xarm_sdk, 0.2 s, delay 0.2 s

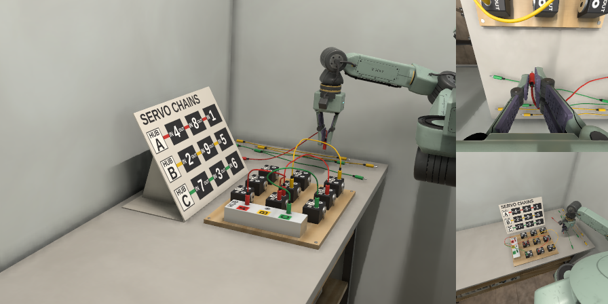R 571 -199 127, 1 0 -100, 100 0 1, 9. Base. Camera 175 1448 604, 38 -87 -30, -91 -41 3
arm.set_servo_cartesian([570.6, -198.9, 127.4, 179.5, -0.1, 90.1])
arm.set_gripper_position(66)
base.move(0.0, 0.0, 0.0)

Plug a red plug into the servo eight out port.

arm.set_servo_cartesian([483.4, -199.9, 129.4, 179.9, -0.2, 90.1])
arm.set_gripper_position(34)
base.move(-0.1, -0.1, 0.0)
